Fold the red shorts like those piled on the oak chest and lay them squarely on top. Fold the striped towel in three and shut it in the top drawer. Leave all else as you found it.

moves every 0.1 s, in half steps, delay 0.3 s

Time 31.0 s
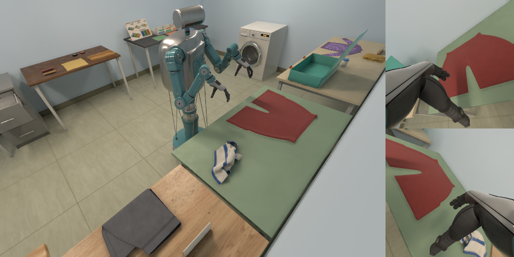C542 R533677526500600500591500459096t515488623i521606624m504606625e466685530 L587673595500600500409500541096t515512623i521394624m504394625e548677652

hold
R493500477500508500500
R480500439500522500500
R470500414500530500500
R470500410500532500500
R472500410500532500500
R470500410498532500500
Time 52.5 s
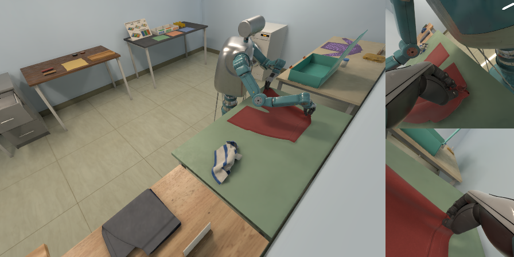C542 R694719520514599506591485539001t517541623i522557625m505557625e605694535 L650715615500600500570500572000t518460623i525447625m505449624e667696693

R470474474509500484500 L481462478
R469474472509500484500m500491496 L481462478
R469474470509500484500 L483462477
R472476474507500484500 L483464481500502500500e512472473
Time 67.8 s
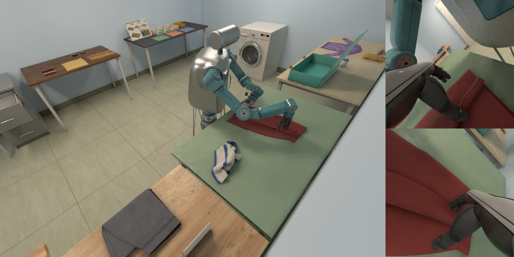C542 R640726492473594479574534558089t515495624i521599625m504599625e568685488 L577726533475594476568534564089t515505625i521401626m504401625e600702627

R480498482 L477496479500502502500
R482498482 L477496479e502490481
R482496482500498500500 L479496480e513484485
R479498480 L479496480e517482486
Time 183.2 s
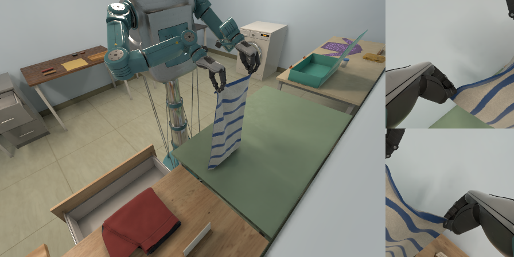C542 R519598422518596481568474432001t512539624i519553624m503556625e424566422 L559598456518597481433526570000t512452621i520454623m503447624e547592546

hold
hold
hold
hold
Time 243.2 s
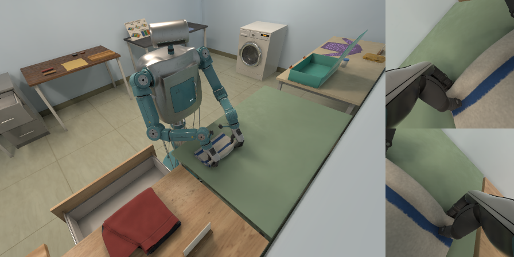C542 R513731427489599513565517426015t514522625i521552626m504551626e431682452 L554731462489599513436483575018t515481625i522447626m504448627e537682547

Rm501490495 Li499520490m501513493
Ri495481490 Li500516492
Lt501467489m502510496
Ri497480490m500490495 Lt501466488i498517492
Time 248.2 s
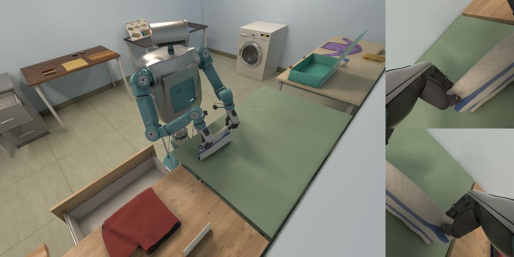C542 R505701437486598515565520427008t514525625i522548625m502548626e430681448 L545701473486598515435479573006t518474625i522454624m503454625e539681548

R495486505 L495484505
R490470512502500500500 L489468513
R489462515 L487462515
R489464515 L487464513
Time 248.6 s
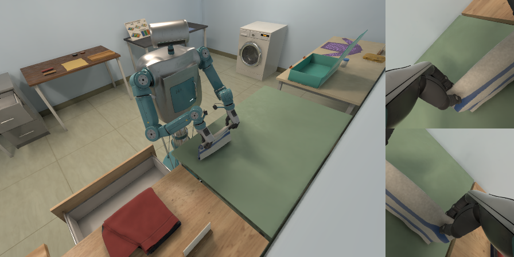C542 R504700437486598515565521427008t514525625i522548625m502548626e430680448 L545700473486598515435479573006t518474625i522454624m503454625e539681548

R489464513e508490488 L487464513e510490492
R490466512e504480470 L487468513e521486493
R494480508e500482471 L492480508e518488496
R497494503
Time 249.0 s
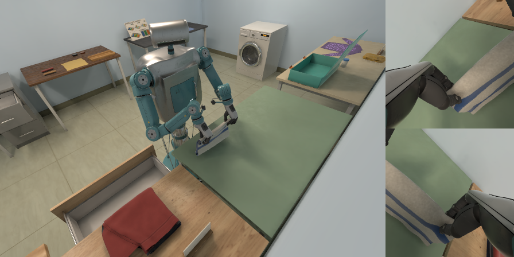C542 R502692440486598515565521427008t514525625i522548625m502548626e431679447 L542692476486598515435480573006t518474625i522454624m503454625e540680547

hold
R500500500
hold
hold
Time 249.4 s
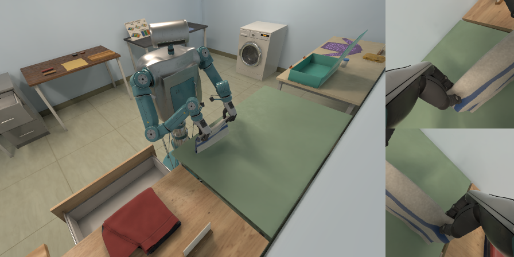C542 R501689441486598515565521427008t514525625i522548625m502548626e431677444 L541689477486598515435479573006t518474625i522454624m503454625e543678546

B495497500
B486492500
B474487499
B464482499
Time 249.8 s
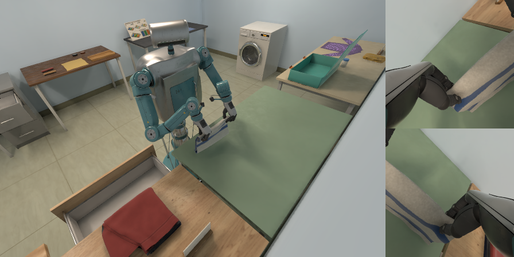C542 R500689442486598516565521427008t514525625i522548625m502548626e431677444 L540690477486598515435479573006t518474625i522454624m503454625e542678547

B456477499
B451473498
L498500500 B447471498
B445471498
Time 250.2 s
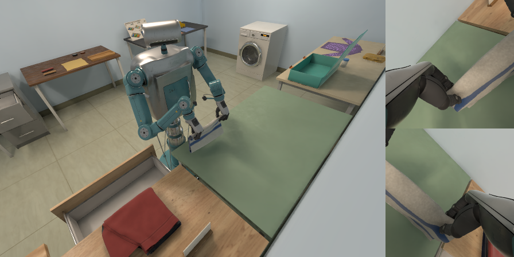C542 R484689447486598516565521427008t514525625i522548625m502548626e415677450 L524689483486598515435479573006t518474625i522454624m503454625e526678552

B445472498
B448473499
B454475499
B461479499
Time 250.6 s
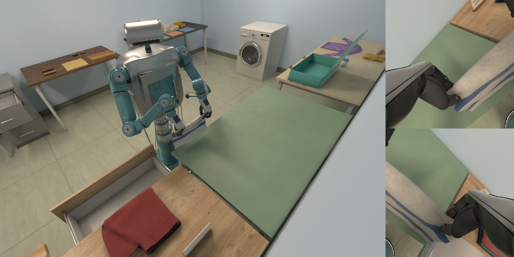C542 R458689456486598516565521427008t514525625i522548625m502548626e388677459 L498689491486598515435479573006t518474625i522454624m503454625e500678561

B470484499
B480490499
B491495499
B498496500
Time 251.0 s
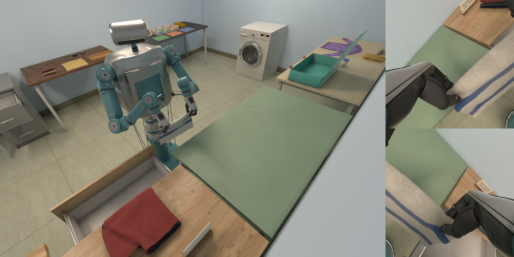C542 R438689463487598516565521426008t514525625i522548625m502548626e369677466 L478689498486598515436480574006t518474625i522454624m503454625e481678567

B500491500
B500482500
B499473500
B498465500
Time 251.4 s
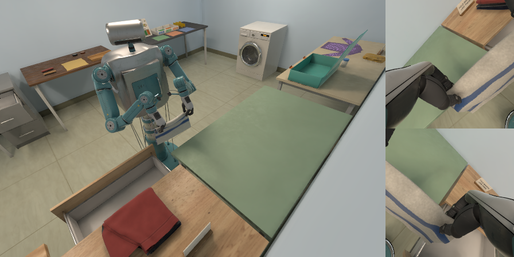C542 R435689463486598516564521426008t514525625i522548625m502548626e365677466 L475690498486598515436479574006t518474625i522454624m503454625e478678567

B497458500
B497451500
B498445500
B498440500
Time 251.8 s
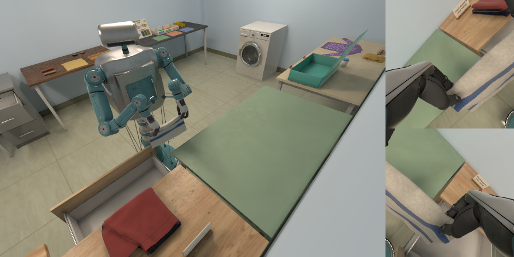C542 R423689453486598516564521426008t514525625i522548625m502548626e354677456 L464690489486598515436479574006t518474625i522454624m503454625e466678558

B497437500
B497435500
B497433500
B497431500
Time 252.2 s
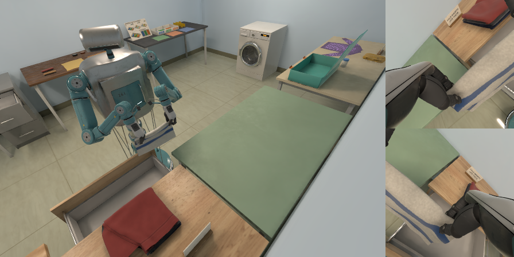C542 R403689436486598516564521426008t514525625i522548625m502548626e333677440 L443690472486598515436479574006t518474625i522454624m503454625e446678541

B497432500
B498434500
B498436500
B497439500
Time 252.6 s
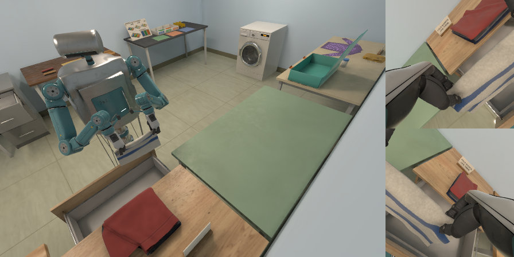C542 R379689417486598516564521426008t514525625i522548625m502548626e310677420 L419689452486598515436479574006t518474625i522454624m503454625e422678522

B497444500
B498450500
B498456500
B499463500
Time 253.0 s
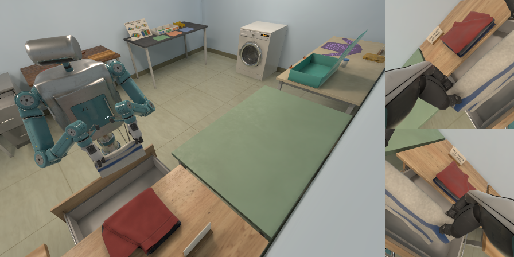C542 R358689400486598516564521426008t514525625i522548625m502548626e289677403 L398689435486598515436479574006t518474625i522454624m503454625e401678504

B499471500
B499479500
B499488500
hold
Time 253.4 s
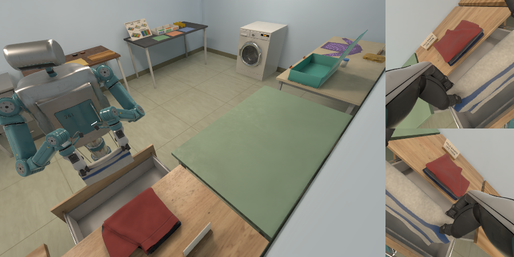C542 R345689389486598516564521426008t514525625i522548625m502548626e276677392 L385689424486598516436479574006t518474625i522454624m503454625e388678493

hold
hold
hold
hold
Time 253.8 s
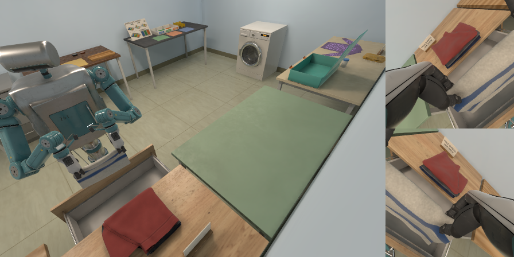C542 R343689387486598516564521426008t514525625i522548625m502548626e273677390 L383689422486598515436479574006t518474625i522454624m503454625e386678492

hold
hold
hold
hold
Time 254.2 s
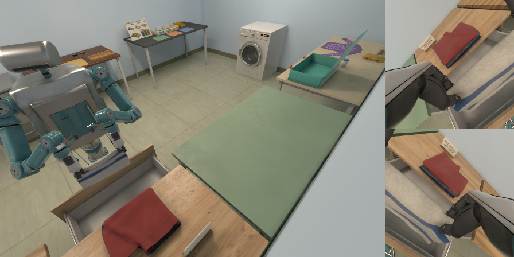C542 R343689387486598516564521426008t514525625i522548625m502548626e273677390 L383689422486598515436479574006t518474625i522454624m503454625e386678492

hold
hold
hold
hold
hold
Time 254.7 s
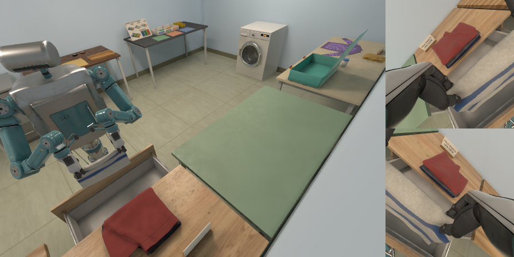C542 R343689387486598516564521426008t514525625i522548625m502548626e273677390 L383689422486598515436479574006t518474625i522454624m503454625e386678492

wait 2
R500502500 L500502500
R500512500e500512500 L500512500e498512498
R500526500e501526496 L500526500e503526497
R500538500e501536487 L500538500e512536497
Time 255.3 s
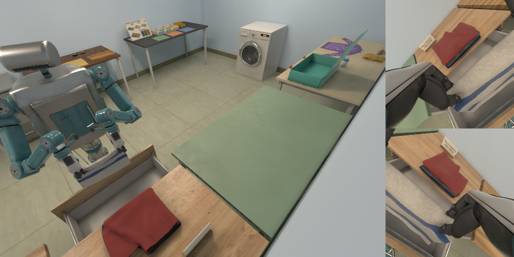C542 R343689387486598516564521426008t514525625i522548625m502548626e273677390 L383690422486598515436479574006t518474625i522454624m503454625e386678492

R502548498e498538482 L502548500e519538502
R500554498e494538483 L500554500e522538505
R500548500e496538482 L500548500500500502500e521536501
R500544500502500500500e500536482 L500544500e520536500
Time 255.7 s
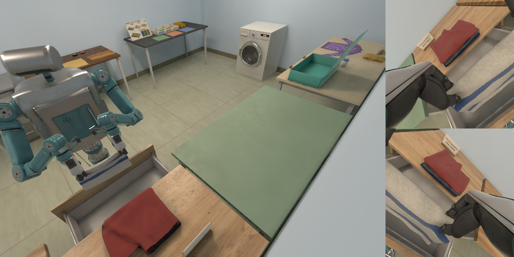C542 R343697387486598516564521426008t514525625i522548625m502548626e273684388 L383698422486598516436479574006t518474625i522454624m503454625e388685492

R500542500e502536481 L500542500e520536498
R500542500e502536481 L502540500e522536497
R500542500e501534479 L500542500e522534497
R500542500e501534479 L500542500e522534497
